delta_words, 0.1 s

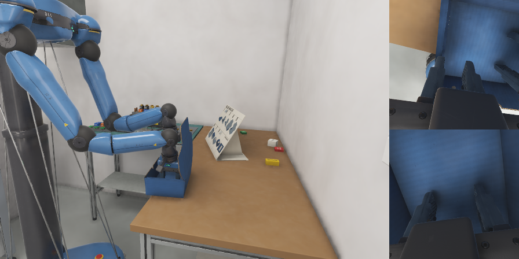R -92 488 953, 0 97 25, 99 4 -16, 57. L -95 416 1063, 9 100 -1, -12 0 -99, 28. Base. Camera 507, 1 25 97, 100 -3 0

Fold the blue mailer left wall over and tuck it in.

R left 1 down 5 away 1 tipleft 1 close 1 L right 1 down 7 away 2 tipaway 0 open 1 B500500500
